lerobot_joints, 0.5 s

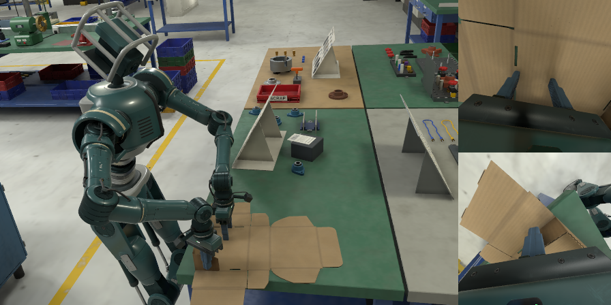R joints 72 67 -102 109 -107 66 -17, 380 -325 47, 0 0 -100, -89 46 0, 0. L joints 67 -8 -102 68 -109 74 -97, 395 -111 15, 1 0 -100, 4 -100 0, 59. Torso joints 456. Base. Camera 748 -1329 986, -23 86 -46, 97 21 -8
{"right_j1.pos": 71.8, "right_j2.pos": 67.2, "right_j3.pos": -101.9, "right_j4.pos": 108.8, "right_j5.pos": -107.1, "right_j6.pos": 65.7, "right_j7.pos": -16.6, "right_grip.pos": 0, "left_j1.pos": 67.3, "left_j2.pos": -7.6, "left_j3.pos": -101.7, "left_j4.pos": 68.2, "left_j5.pos": -108.7, "left_j6.pos": 74.3, "left_j7.pos": -96.9, "left_grip.pos": 54, "t1.pos": 455.8, "forward.pos": 0.0, "left.pos": 0.0, "turn_left.pos": 0.0}

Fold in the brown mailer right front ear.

{"right_j1.pos": 69.7, "right_j2.pos": 62.2, "right_j3.pos": -100.3, "right_j4.pos": 112.9, "right_j5.pos": -110.9, "right_j6.pos": 68.4, "right_j7.pos": 9.8, "right_grip.pos": 1, "left_j1.pos": 66.6, "left_j2.pos": -7.8, "left_j3.pos": -102.2, "left_j4.pos": 67.4, "left_j5.pos": -108.8, "left_j6.pos": 73.8, "left_j7.pos": -97.4, "left_grip.pos": 54, "t1.pos": 455.2, "forward.pos": 0.0, "left.pos": 0.1, "turn_left.pos": 0.0}
